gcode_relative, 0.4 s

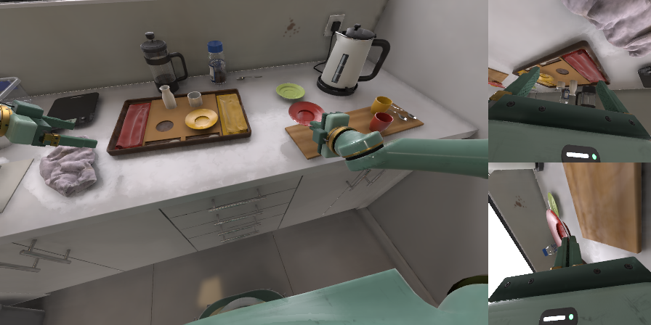R 542 -319 85, 90 -5 -42, -42 3 -91, 2. L 592 334 131, 44 -47 -77, 73 68 0, 109. Base. Head -12 52. Camera 167 -16 450, 60 -13 -79, -21 -98 0

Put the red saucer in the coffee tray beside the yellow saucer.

T1 G91 G1 X49.5 Y60.8 Z14.3 A0.0 B2.3 C3.7 S0.0
